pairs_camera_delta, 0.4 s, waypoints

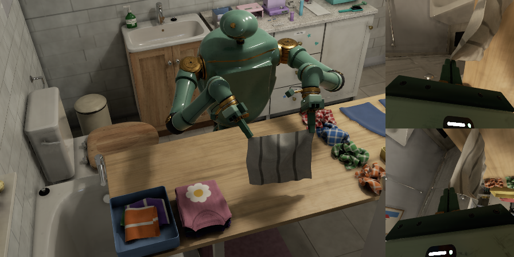R 207 22 1457, 54 83 -11, 39 -14 91, 2. L 435 5 1457, -1 99 -14, 1 14 99, 2. Base. Camera 1243, -7 -78 -62

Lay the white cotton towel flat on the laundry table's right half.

R: position x=-19 y=+30 z=+3 rotation rx=-0.4 ry=+0.2 rz=+0.5 grip=+1 | L: position x=-14 y=+33 z=-2 rotation rx=-0.1 ry=+1.1 rz=+1.1 grip=+2 | base forward=+0 left=+0 turn_left=+0.0
